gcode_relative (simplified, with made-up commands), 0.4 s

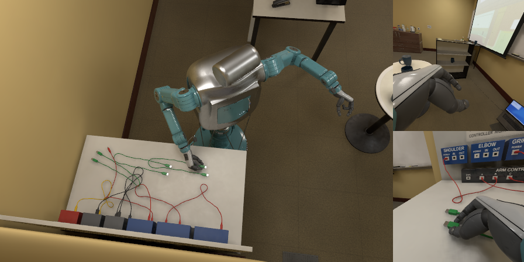R 282 -277 14, 42 57 -71, 81 -58 1, 4, tips 16 33 125, 16 61 127, 6 44 74. L 391 559 232, 69 -33 -64, -42 -91 0, 17, tips 15 -25 124, 15 -69 125, 6 -43 74. Base. Camera 755 -426 1781, -36 11 -92, 39 92 -4

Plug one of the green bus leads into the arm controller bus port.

T1 G91 G1 X29.2 Y-20.5 Z59.8 A0.0 B0.0 C0.0 S0.0
T1 M100 (thumb) 4.1 26.1 -11.9
T1 M100 (index) 3.9 -21.6 -12.5
T1 M100 (middle) 0.0 0.0 -2.8
T2 G91 G1 X0.0 Y0.0 Z0.0 A0.0 B0.0 C0.0 S16.9
M100 (base) -0.3 0.1 0.0
